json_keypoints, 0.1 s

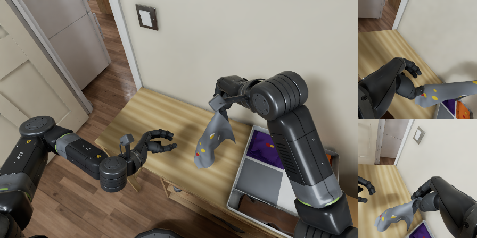R 540 -38 1176, 4 19 -98, 75 65 16, 0, tips 13 39 125, 25 49 125, 5 49 127, -10 43 56, -22 42 51. L 445 80 1031, 62 -68 -39, -63 -73 27, 29, tips 15 -25 124, 24 -69 125, 6 -69 125, -10 -40 66, -21 -39 60. Base. Camera 182 -123 1613, 50 31 -81, 47 -88 -5
{"right": {"points": [535.3, -60.9, 1293.7, 532.4, -44.3, 1174.5, 547.3, -31.3, 1177.6], "thumb": [13.4, 38.9, 125.2], "index": [24.5, 49.3, 125.5], "middle": [4.6, 49.2, 126.7], "ring": [-10.4, 42.5, 56.0], "little": [-21.8, 41.6, 51.1]}, "left": {"points": [369.6, 161.0, 1077.9, 429.3, 62.0, 1037.5, 459.9, 97.9, 1024.5], "thumb": [14.9, -25.0, 124.0], "index": [24.0, -68.7, 125.0], "middle": [6.2, -69.3, 125.5], "ring": [-9.8, -40.3, 66.2], "little": [-21.2, -39.3, 59.8]}, "base": [0.0, 0.0, 0.000]}

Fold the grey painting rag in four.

{"right": {"points": [529.9, -59.3, 1293.6, 531.5, -43.4, 1174.3, 548.2, -32.7, 1177.6], "thumb": [16.8, 57.1, 119.0], "index": [21.8, 42.0, 122.9], "middle": [4.9, 39.5, 121.4], "ring": [-10.7, 42.9, 55.8], "little": [-21.2, 40.9, 51.4]}, "left": {"points": [369.8, 161.2, 1077.8, 429.5, 62.2, 1037.5, 460.1, 98.0, 1024.4], "thumb": [14.9, -24.3, 123.8], "middle": [6.2, -69.8, 125.3], "ring": [-9.8, -40.3, 66.3], "little": [-21.0, -39.3, 59.9]}}
